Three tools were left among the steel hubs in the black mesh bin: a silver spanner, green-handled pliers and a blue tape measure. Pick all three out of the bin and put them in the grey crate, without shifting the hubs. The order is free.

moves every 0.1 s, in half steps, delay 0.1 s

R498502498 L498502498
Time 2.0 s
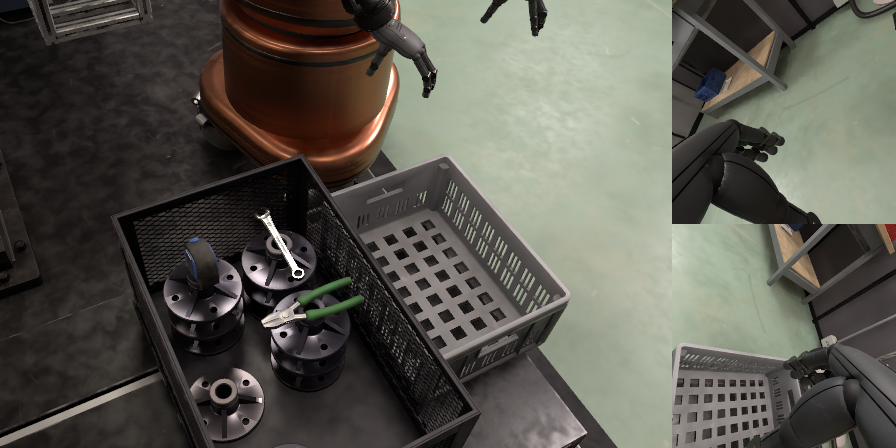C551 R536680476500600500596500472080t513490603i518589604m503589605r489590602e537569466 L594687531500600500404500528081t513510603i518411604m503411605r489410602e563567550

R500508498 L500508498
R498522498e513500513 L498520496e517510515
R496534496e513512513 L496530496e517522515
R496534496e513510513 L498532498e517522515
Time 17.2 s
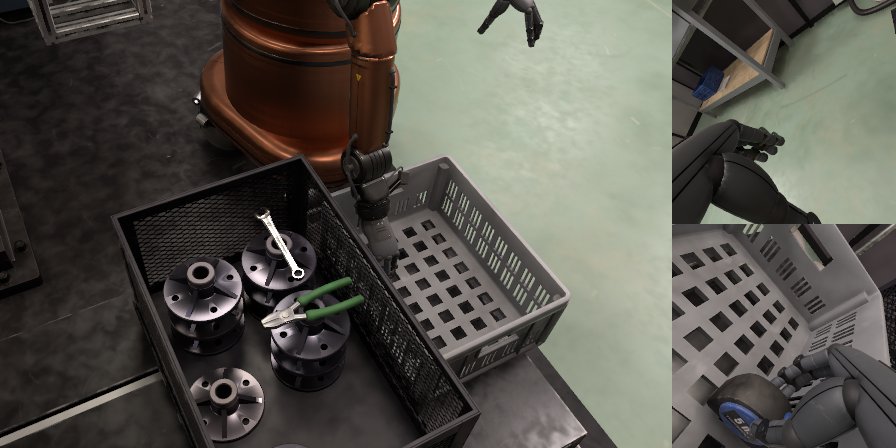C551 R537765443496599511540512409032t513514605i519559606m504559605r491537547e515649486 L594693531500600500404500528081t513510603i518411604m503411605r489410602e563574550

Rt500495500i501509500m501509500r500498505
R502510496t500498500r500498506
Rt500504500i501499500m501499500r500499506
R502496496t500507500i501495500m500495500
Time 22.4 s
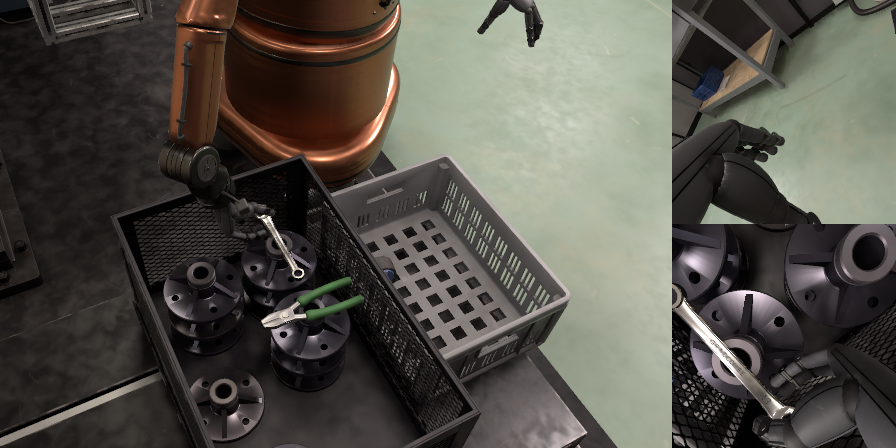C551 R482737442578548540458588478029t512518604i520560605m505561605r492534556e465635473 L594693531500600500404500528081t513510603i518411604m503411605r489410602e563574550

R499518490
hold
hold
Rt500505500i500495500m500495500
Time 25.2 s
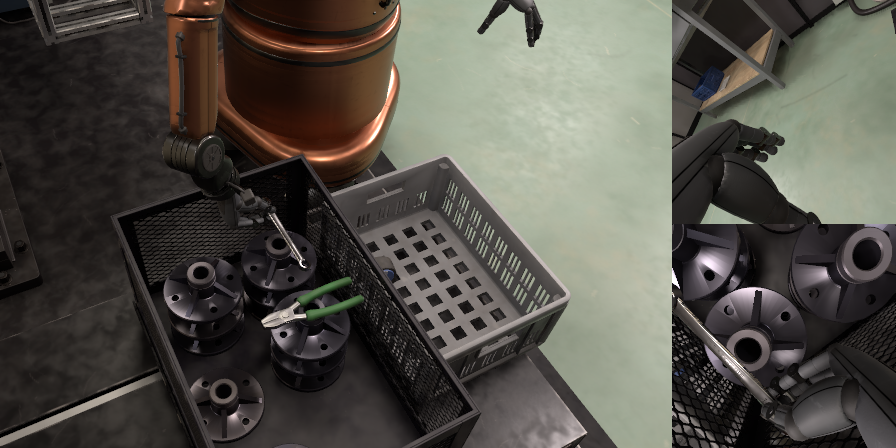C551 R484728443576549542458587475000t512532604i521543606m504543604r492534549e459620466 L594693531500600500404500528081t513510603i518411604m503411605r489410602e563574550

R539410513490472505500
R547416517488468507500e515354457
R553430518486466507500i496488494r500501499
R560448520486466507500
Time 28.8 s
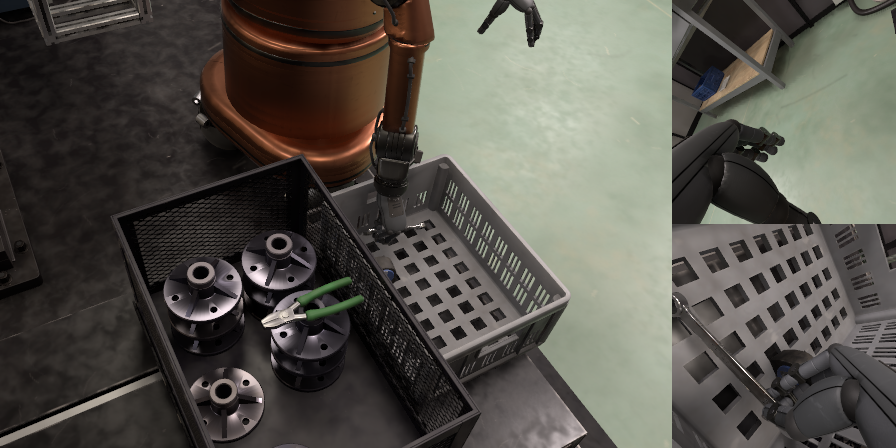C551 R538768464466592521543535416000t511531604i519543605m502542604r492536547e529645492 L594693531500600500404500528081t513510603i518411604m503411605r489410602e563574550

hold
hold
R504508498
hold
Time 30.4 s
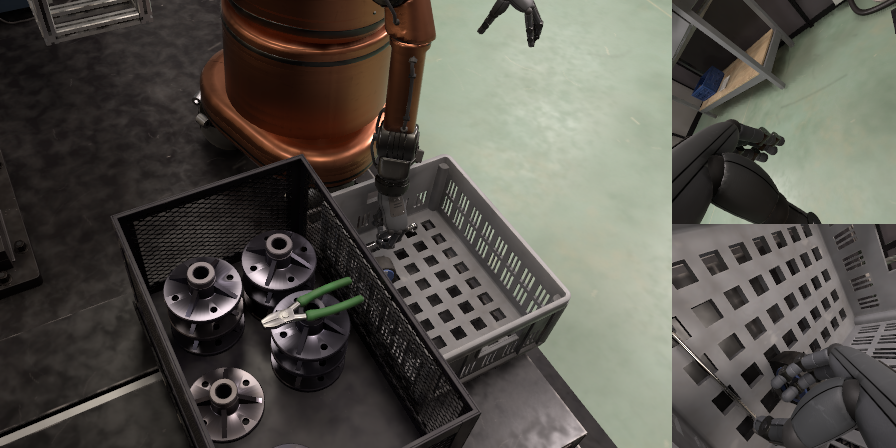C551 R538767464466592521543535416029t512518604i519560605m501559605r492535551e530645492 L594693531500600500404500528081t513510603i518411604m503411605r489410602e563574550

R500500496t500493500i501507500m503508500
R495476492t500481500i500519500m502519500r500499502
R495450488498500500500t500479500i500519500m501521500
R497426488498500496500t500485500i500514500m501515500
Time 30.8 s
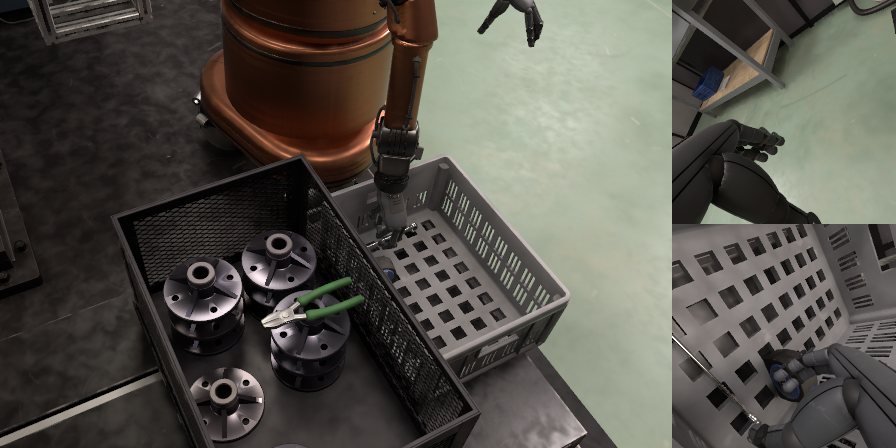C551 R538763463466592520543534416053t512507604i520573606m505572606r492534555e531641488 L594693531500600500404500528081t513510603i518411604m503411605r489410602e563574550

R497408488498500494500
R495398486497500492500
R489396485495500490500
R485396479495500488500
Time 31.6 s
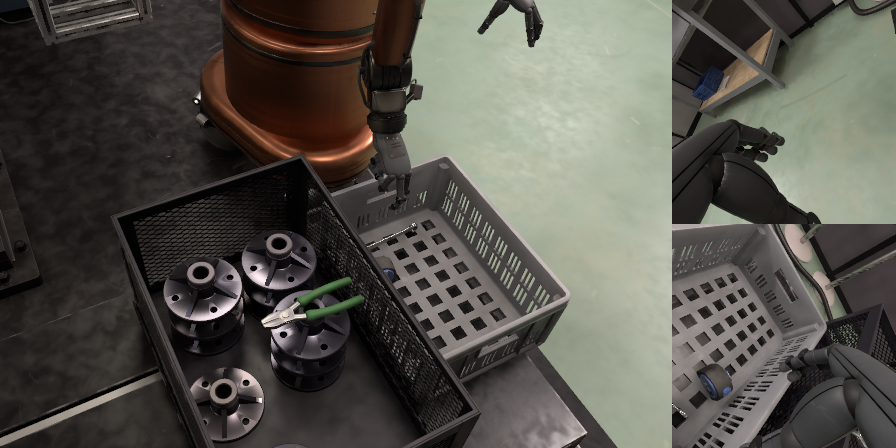C551 R532717451481598511547519414074t512496604i520583605m505583605r492534555e521595457 L594693531500600500404500528081t513510603i518411604m503411605r489410602e563574550

R452452415493500486500e436436474
R449472407493502486500e437456482
R447490403493502486500
R447504399493500488500
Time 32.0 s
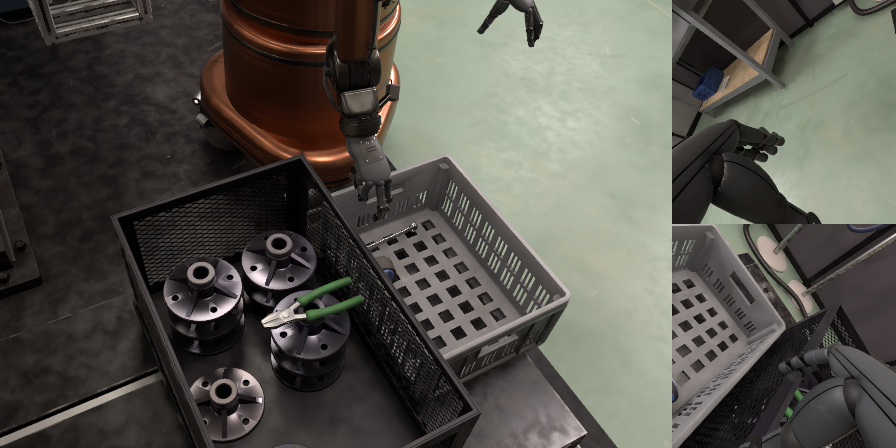C551 R524710434489599506547511413074t512496604i520583605m505583605r492534555e507588452 L594693531500600500404500528081t513510603i518411604m503411605r489410602e563574550

R449516399495500488500
R451528401495500488500
R453542407495498490500
R462556418495498492500
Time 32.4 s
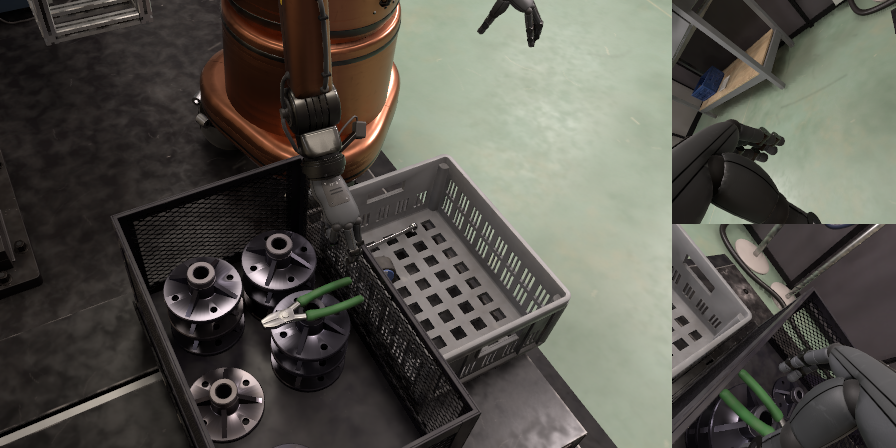C551 R512713413497600502548504412074t512496604i520583605m505583605r492534555e490595451 L594693531500600500404500528081t513510603i518411604m503411605r489410602e563574550

R471564432496500494500
R483558453
R492544470
R499526480
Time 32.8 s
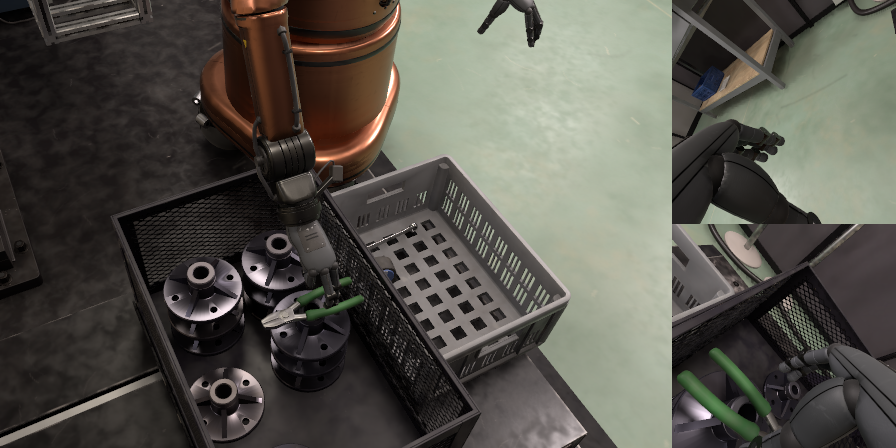C551 R506724401499600500547501412074t512496604i520583605m505583605r492534555e478614457 L594693531500600500404500528081t513510603i518411604m503411605r489410602e563574550

hold
R501510490
hold
R501516488
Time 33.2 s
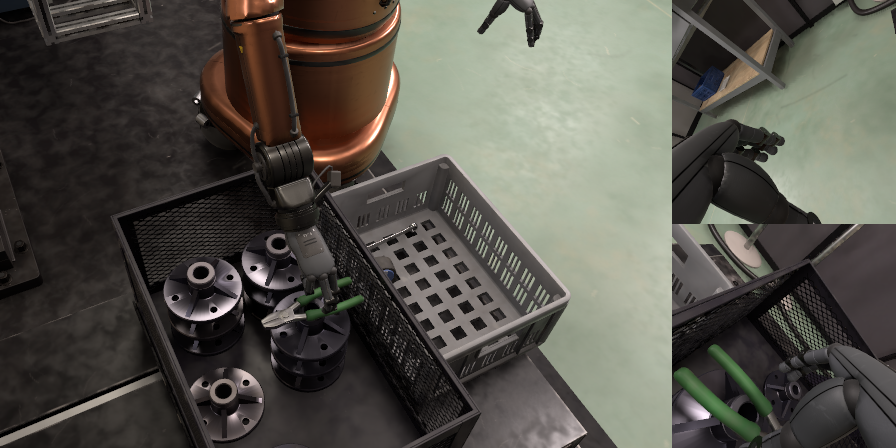C551 R506725401499600500547500412074t512496604i520583605m505583605r492534555e477619459 L594693531500600500404500528081t513510603i518411604m503411605r489410602e563574550

R503530486
R503544484500496500500
R501548482498496500500
R507548481
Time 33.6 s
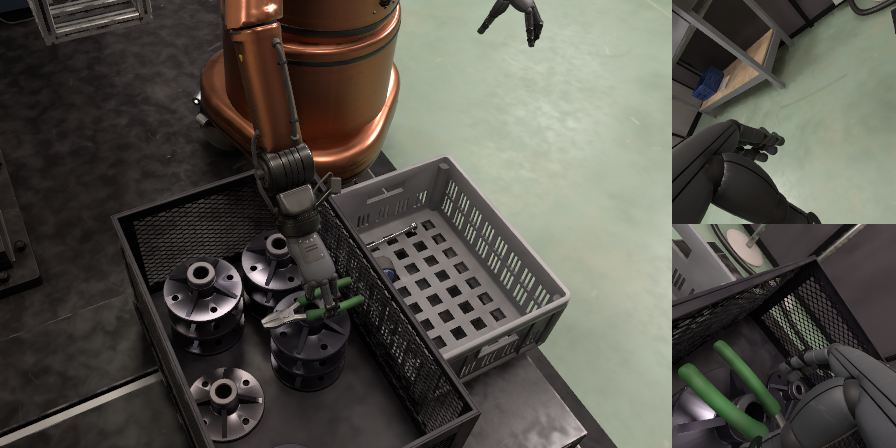C551 R507730401498600499548500412074t512496604i520583605m505583605r492534555e476624462 L594693531500600500404500528081t513510603i518411604m503411605r489410602e563574550

R505546480500498500500e508552534
R498544474e515558539
R485548479e530550534
R485542483502500502500e527526516
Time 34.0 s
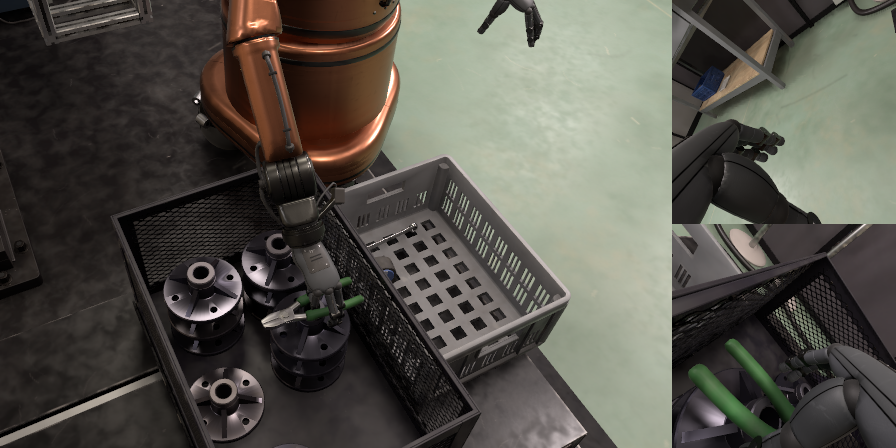C551 R508735400499600499549500413074t512496604i520583605m505583605r492534555e477637471 L594693531500600500404500528081t513510603i518411604m503411605r489410602e563574550

Re512504501
R495522480
hold
Rt500504500i500497500m500497500
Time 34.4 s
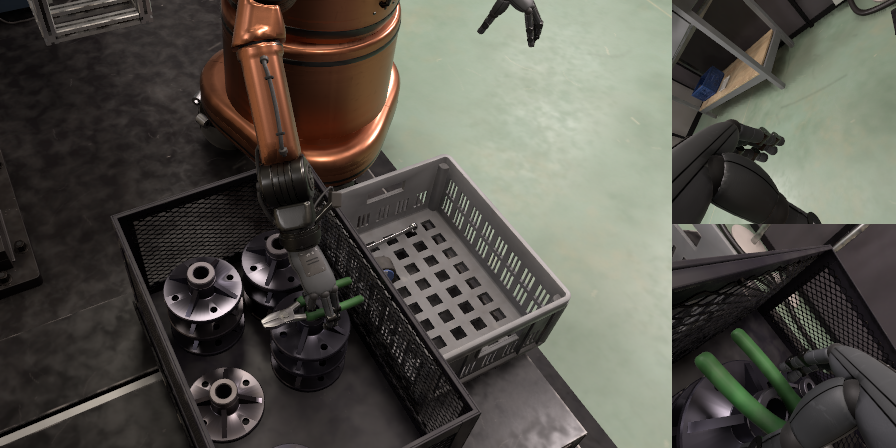C551 R507737401498600500549501413074t512496604i520583605m505583605r492534555e480641474 L594693531500600500404500528081t513510603i518411604m503411605r489410602e563574550

Rt500506500i500496500m500495500
Rt500506500i500496500m500495500
Rt500506500i500496500m500495500
Rt500506500i500496500m500495500
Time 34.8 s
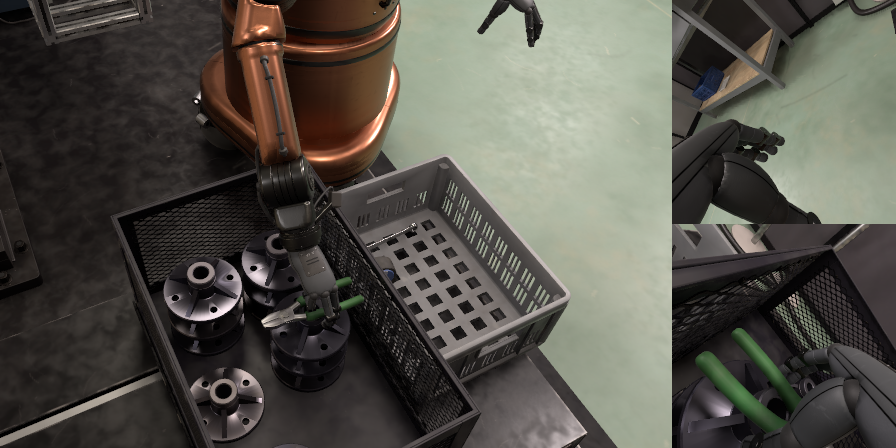C551 R507737401498600500549501413062t512503604i520578606m505577605r492534555e480641474 L594693531500600500404500528081t513510603i518411604m503411605r489410602e563574550

Rt500506500i500496500m500495500
Rt500505500i500496500m500495500
Rt500505500i500496500m500495500
Rt500505500i500496500m500495500
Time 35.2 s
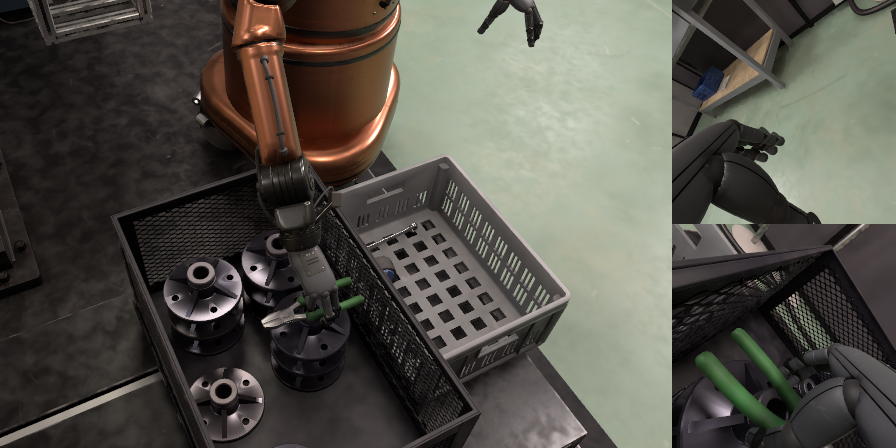C551 R507737401498600500549501413051t512509604i520573606m505572605r492534555e480641474 L594693531500600500404500528081t513510603i518411604m503411605r489410602e563574550

Rt500504500i500496500m500495500
Rt501504500i500498500m500498500
Rt502519497i499491499m500491498r500500498
Rt503534491i498484498m499484496
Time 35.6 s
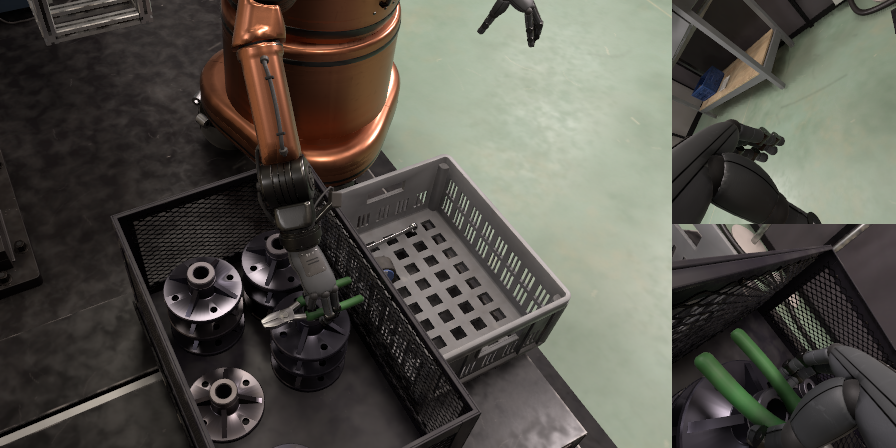C551 R507737401497600500549501413047t512510604i520571606m505570606r492534555e480641474 L594693531500600500404500528081t513510603i518411604m503411605r489410602e563574550

Rt504538487i498481497m499481494r500500497
Rt504539486i499479497m499479494
Rt503538486i499478496r500500498
Rr500500498
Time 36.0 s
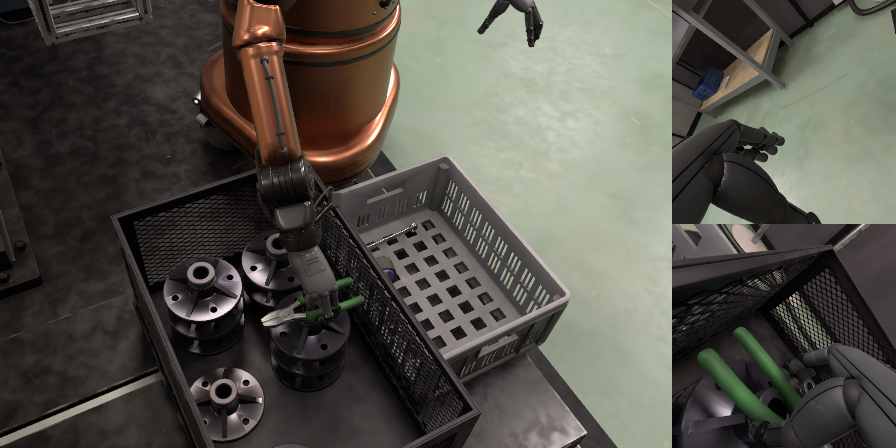C551 R507737401497600500549501413043t513514604i520571605m505569605r492534552e480641474 L594693531500600500404500528081t513510603i518411604m503411605r489410602e563574550

Rr500500498
hold
Rr500500498
R494508476
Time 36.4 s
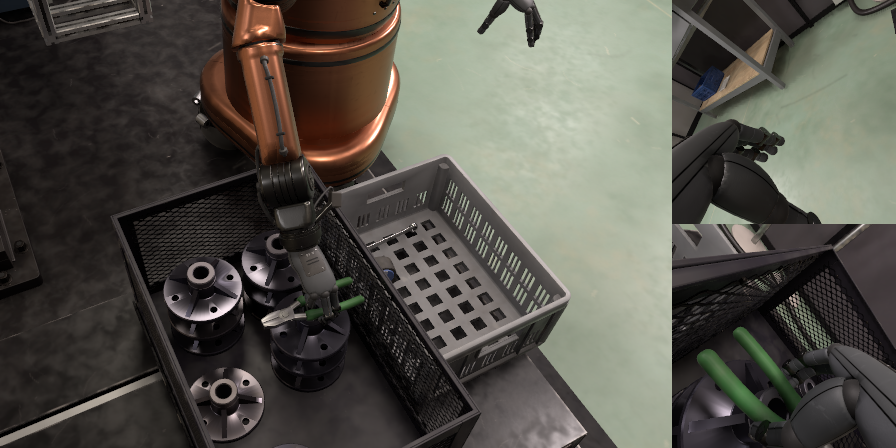C551 R507737401498600500549501413043t513514604i520570605m505569605r492534550e480641474 L594693531500600500404500528081t513510603i518411604m503411605r489410602e563574550

R494496474498500498500e474454466
R500492478498498498500r500501498e482434449
R491492481e504420442
R482488475502500498500e514424447
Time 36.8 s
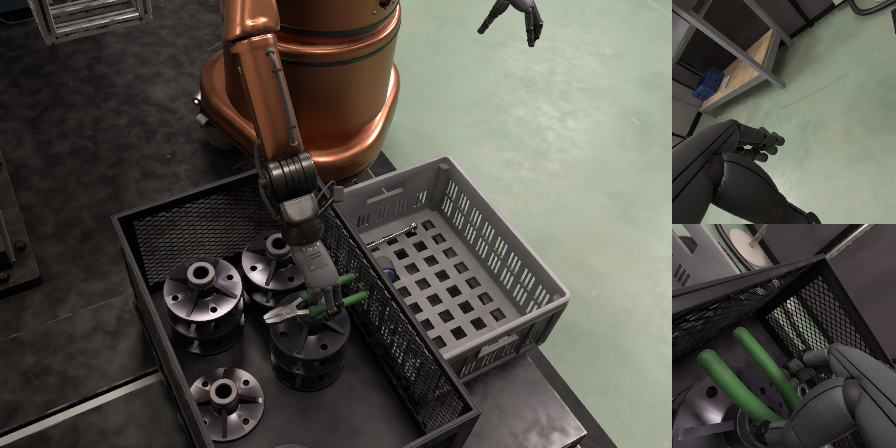C551 R508732401498600498550499413043t513514604i520570605m505569605r492534548e476630466 L594693531500600500404500528081t513510603i518411604m503411605r489410602e563574550

R478484471
R486488477t503538486r500501500
R491480481504498498500
R499450490
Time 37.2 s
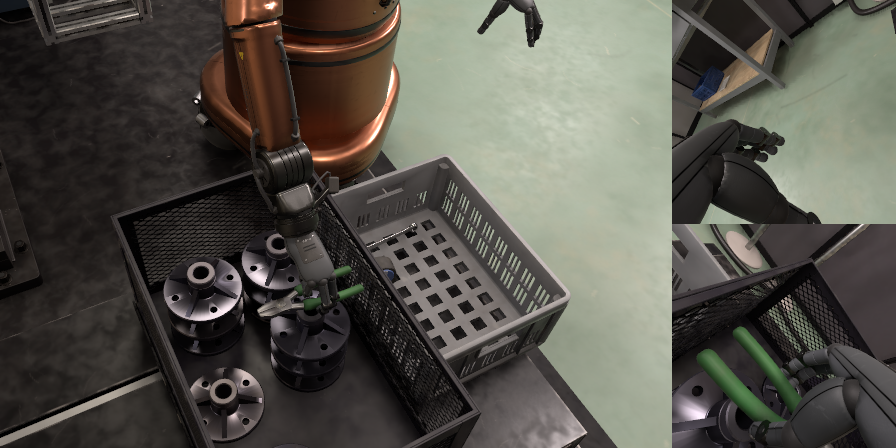C551 R506726399498600498549499413043t512514604i520570605m505569605r492535547e477623461 L594693531500600500404500528081t513510603i518411604m503411605r489410602e563574550

R504420502506498498500
R512414525506500500500
R528426556508502499500
R539448575508504499500
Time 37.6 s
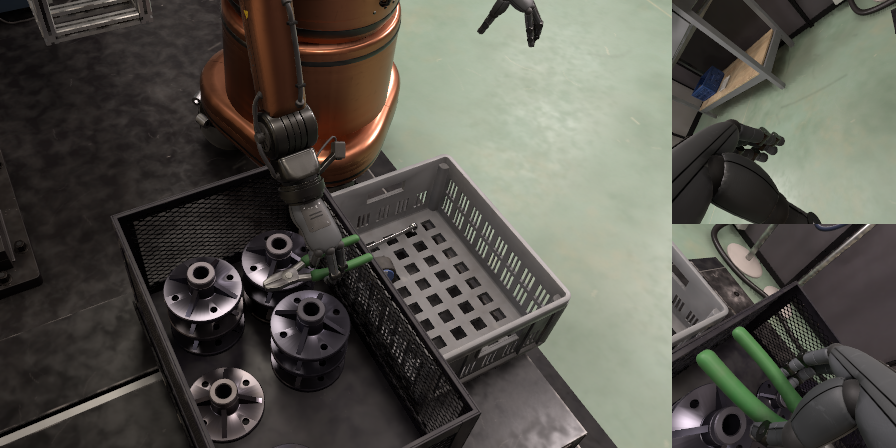C551 R509709404500600502550502413043t512514604i520570605m505569605r492536547e479601453 L594693531500600500404500528081t513510603i518411604m503411605r489410602e563574550

R546468585508502499500
R550484591510502499500
R553494593510504501500
R553500595510504501500
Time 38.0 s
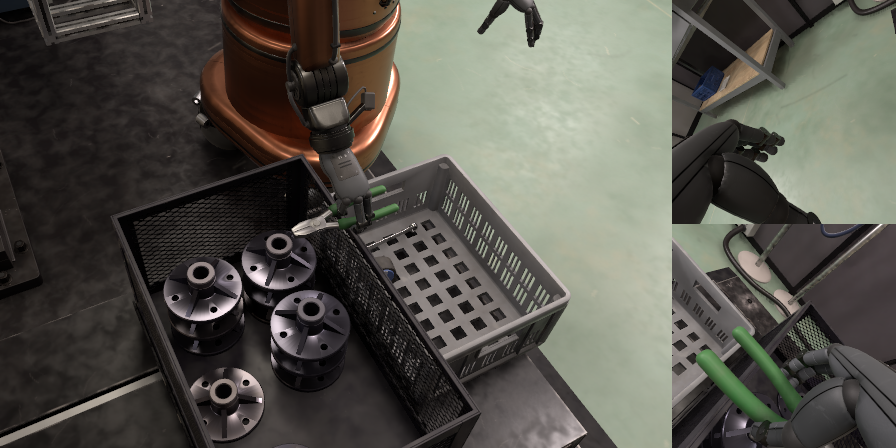C551 R519702423500600508547507412043t512514604i520570605m505569605r492536547e491584451 L594693531500600500404500528081t513510603i518411604m503411605r489410602e563574550

R553502593510502499500e569468509
R553508593512502499500
R555518592512504501500
R552534589510504501500
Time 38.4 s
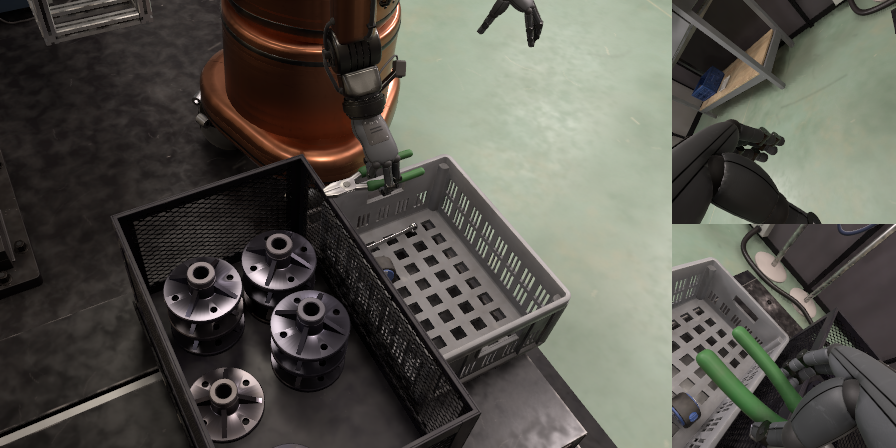C551 R531703444500599515545514412043t512514604i520570605m505569605r492536547e504582452 L594693531500600500404500528081t513510603i518411604m503411605r489410602e563574550

R546550583510504499500
R539568569510504499500 L498502498
R532584554510504499500
R523598537510504499500
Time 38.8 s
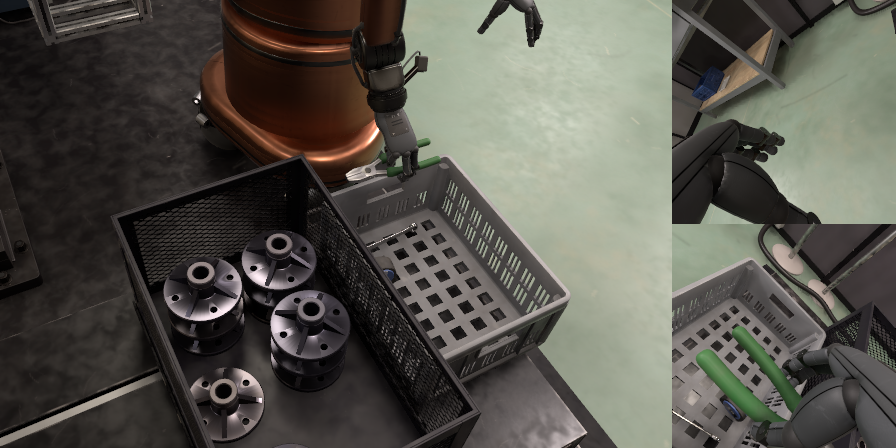C551 R541717463500597523541521411043t512514604i520570605m505569605r492536547e517596456 L594693531500600500404500528081t513510603i518411604m503411605r489410602e563574550

R514606523510504499500
R505610510510504499500
R500610500508502499500
R500610496506502500500
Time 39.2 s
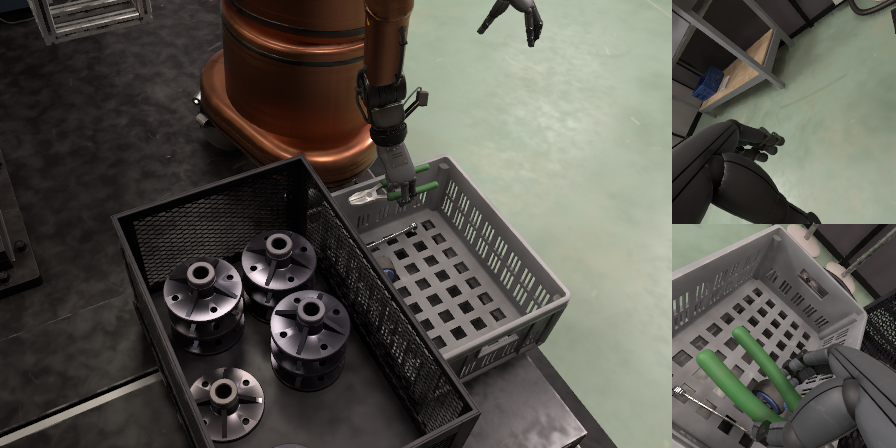C551 R543738466501596530539527412043t512514604i520570605m504569605r492536547e518613460 L594693531500600500404500528081t513510603i518411604m503411605r489410602e563574550

R502610498506502500500
R502604498504502500500
R502594496
R502574494500502498500
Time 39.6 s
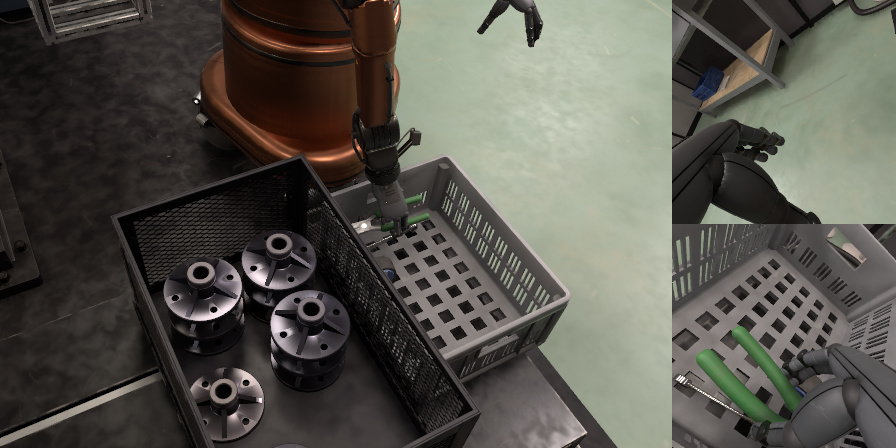C551 R543761467500594534538531413043t512514604i520570605m504569605r492536547e515635472 L594693531500600500404500528081t513510603i518411604m503411605r489410602e563574550

R504554496
R506532494
hold
hold
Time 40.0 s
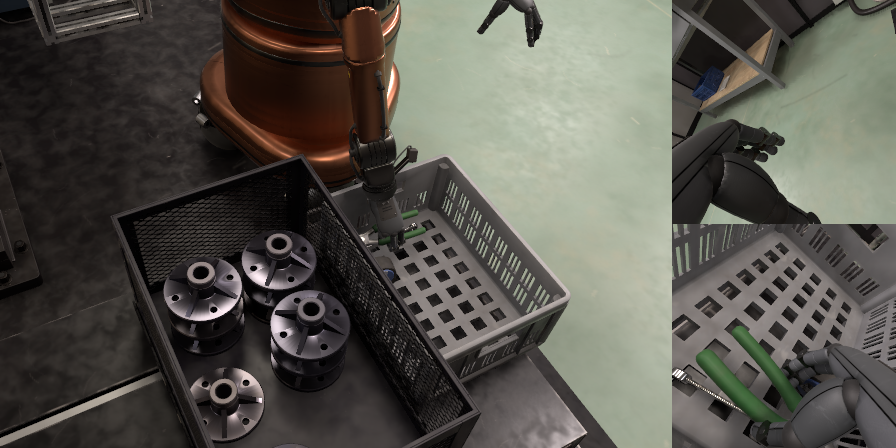C551 R543770466501594534537531412043t512514604i520570605m504569605r492536547e512648485 L594693531500600500404500528081t513510603i518411604m503411605r489410602e563574550

hold
Rt501520496i499489499m500489498
R502506498t499500500i500499500m500499500
Rt500498500i500502500m500502500
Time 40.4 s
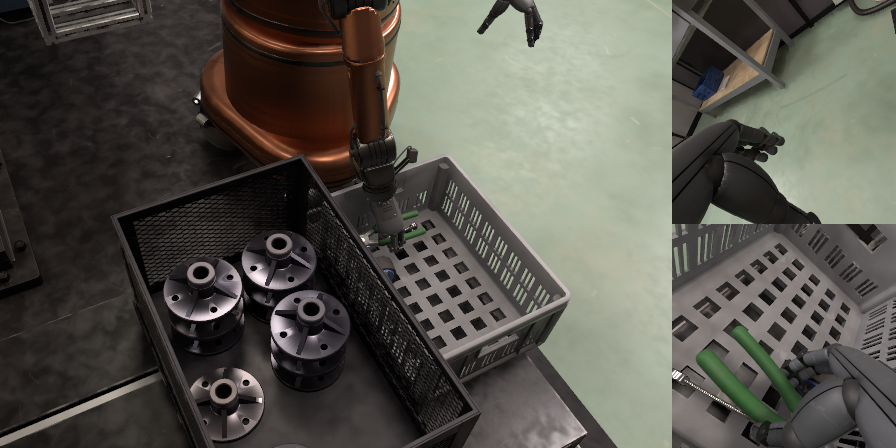C551 R543770466501594533537531412044t512513604i520570605m505569605r492536547e512648485 L594693531500600500404500528081t513510603i518411604m503411605r489410602e563574550

Rt500497500i500504500m500504500
Rt501488499i500510500m500510500r500499502
Rt501485499i500512500m500514499r500499504
Rt501490500i500506500m501507500r500498505
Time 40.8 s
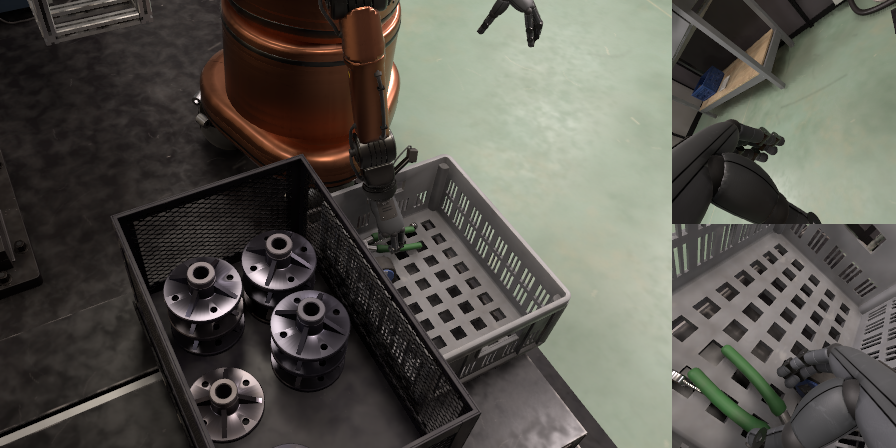C551 R543769466501594533537531412059t512505604i520578605m505576606r492535548e512648485 L594693531500600500404500528081t513510603i518411604m503411605r489410602e563574550

Rt501497500i500498500m501500500r500499505
R502506498t501501500r500500504
R502504498
R502498500t500501500
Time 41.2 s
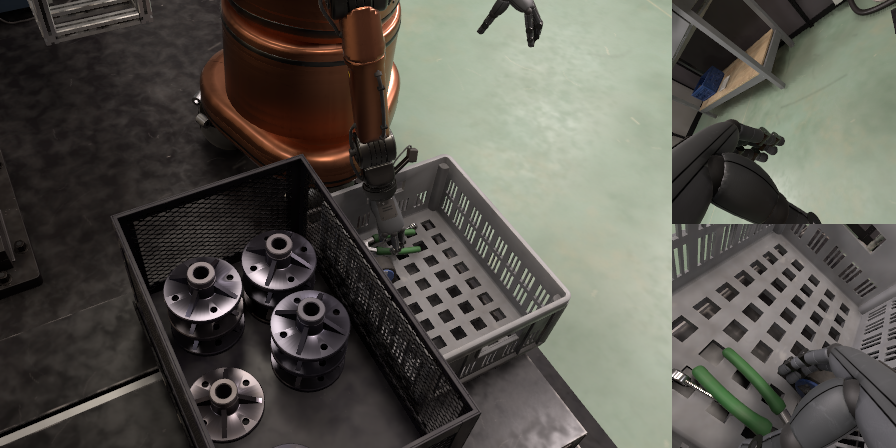C551 R543769466501594533537530412067t513499604i520579605m506579606r492534554e512647484 L594693531500600500404500528081t513510603i518411604m503411605r489410602e563574550

R502486500r500500501
R502470498
R502450498
R502430500496498500500e531408430
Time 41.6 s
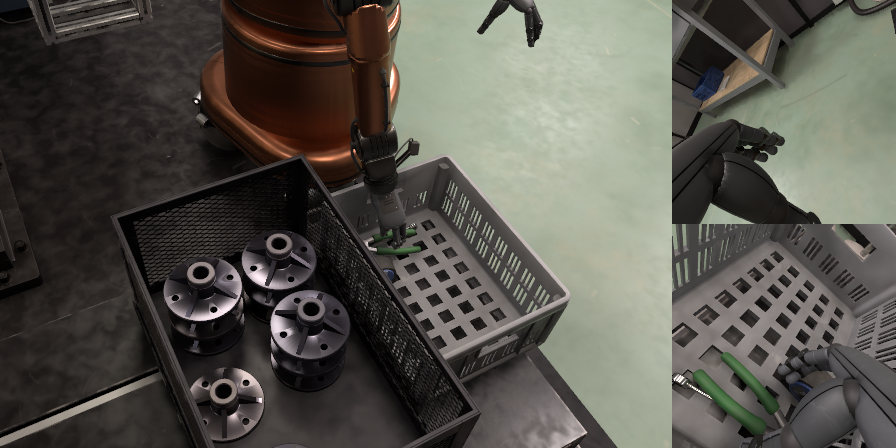C551 R543763466501594533537530412066t513500604i520579605m506579606r492534555e513642478 L594693531500600500404500528081t513510603i518411604m503411605r489410602e563574550

R500414500488498501500e536398435
R498410504480498499500e547400453
R500410504472498500500e554412472
R500414504470498500500
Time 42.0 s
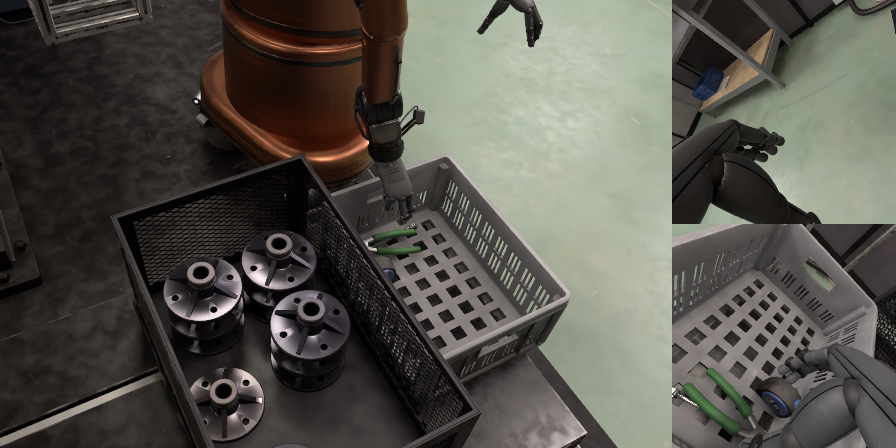C551 R543741466501598518538517409066t513500604i520579605m506579606r492534555e520620464 L594693531500600500404500528081t513510603i518411604m503411605r489410602e563574550

R498422504472498502500
R500436504478498502500
R500454502486498501500
R500474502492500499500
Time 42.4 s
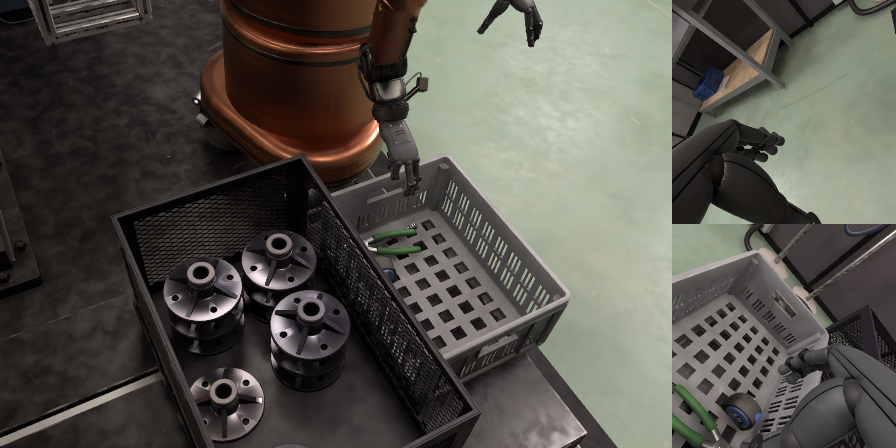C551 R543726466500600502539502408066t513500604i520579605m506579606r492534555e526610462 L594693531500600500404500528081t513510603i518411604m503411605r489410602e563574550

R500492500
R502502500500500500500
R500504500
hold
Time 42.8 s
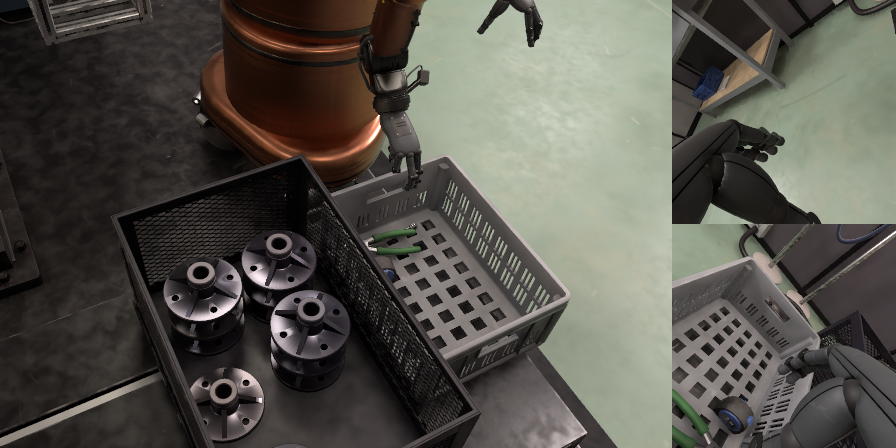C551 R543725467500600500539500408066t513500604i520579605m506579606r492534555e526610462 L594693531500600500404500528081t513510603i518411604m503411605r489410602e563574550

hold
hold
hold
hold
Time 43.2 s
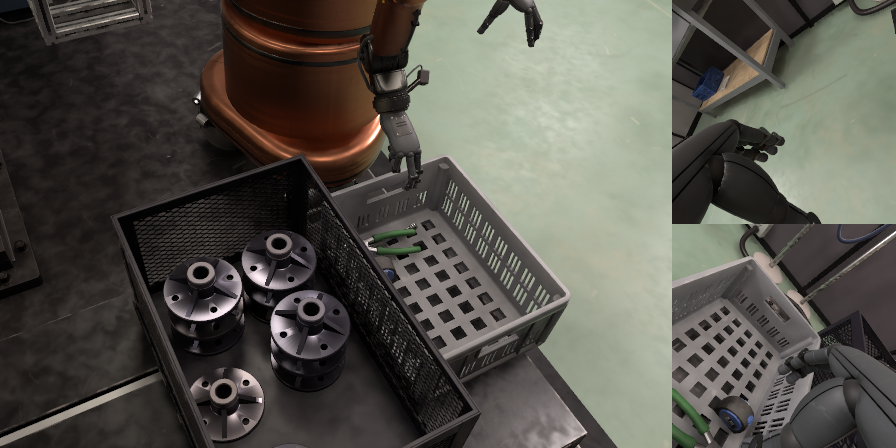C551 R543725467500600500539500408066t513500604i520579605m506579606r492534555e526609462 L594693531500600500404500528081t513510603i518411604m503411605r489410602e563574550

hold
hold
hold
hold
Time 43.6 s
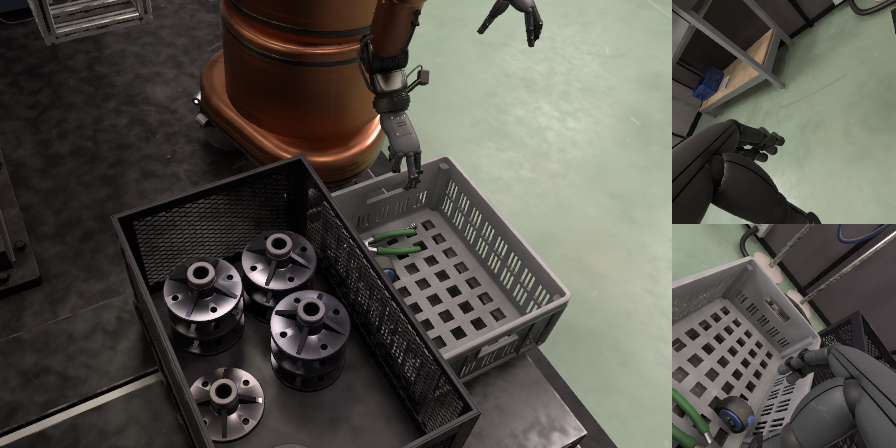C551 R543725467500600500539500408066t513500604i520579605m506579606r492534555e526610462 L594693531500600500404500528081t513510603i518411604m503411605r489410602e563574550

hold
hold
hold
hold
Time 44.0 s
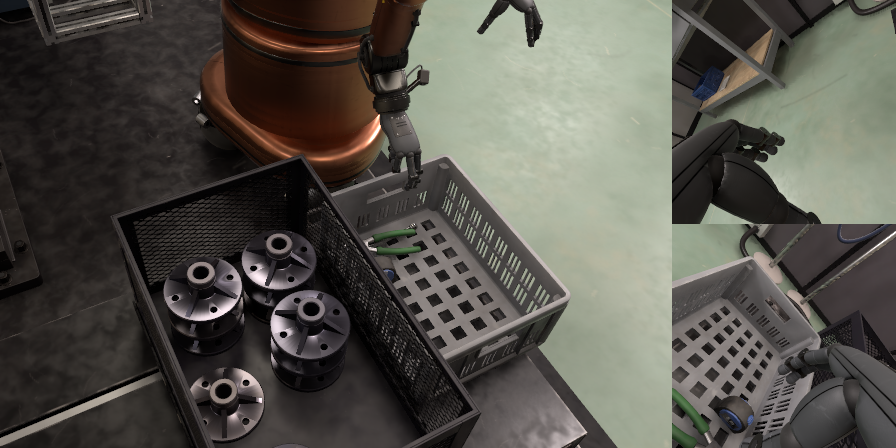C551 R543725467500600500539500408066t513500604i520579605m506579606r492534555e526610462 L594693531500600500404500528081t513510603i518411604m503411605r489410602e563574550

done
